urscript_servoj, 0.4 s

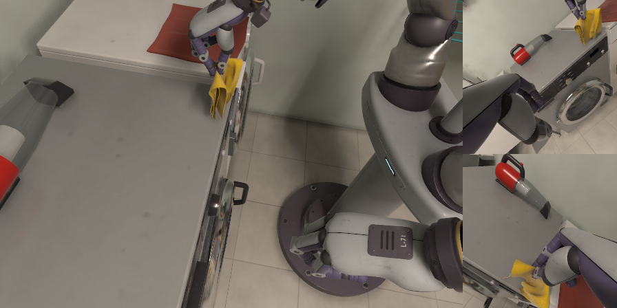R joints -31 36 94 -54 49 77, 576 -52 140, -10 3 -99, 96 -25 -11, 0, tips 16 42 137, 23 55 138, 6 54 138, -11 28 70. L joints 8 2 112 2 32 -37, 434 349 147, 0 0 -100, -93 37 0, 40, tips 17 -23 137, 25 -80 138, 5 -80 138, -11 -31 88. Camera 607 453 574, -9 -55 -83, -100 8 5
servoj([-0.5497, 0.6215, 1.6483, -0.9374, 0.8632, 1.3468]) # right
rq_move(255) # right
set_thumb([0.016, 0.042, 0.137]) # right
set_index([0.023, 0.055, 0.138]) # right
set_middle([0.006, 0.054, 0.138]) # right
set_ring([-0.011, 0.028, 0.070]) # right
servoj([0.1344, 0.0386, 1.9493, 0.0332, 0.5553, -0.6473]) # left
rq_move(157) # left
set_thumb([0.017, -0.023, 0.137]) # left
set_index([0.025, -0.080, 0.138]) # left
set_middle([0.005, -0.080, 0.138]) # left
set_ring([-0.011, -0.031, 0.088]) # left

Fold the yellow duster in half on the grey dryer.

servoj([-0.5501, 0.6225, 1.6455, -0.9343, 0.8661, 1.3434]) # right
set_thumb([0.022, 0.084, 0.115]) # right
set_index([0.021, 0.032, 0.126]) # right
set_middle([0.005, 0.035, 0.125]) # right
set_thumb([0.017, -0.022, 0.136]) # left
set_middle([0.005, -0.080, 0.137]) # left
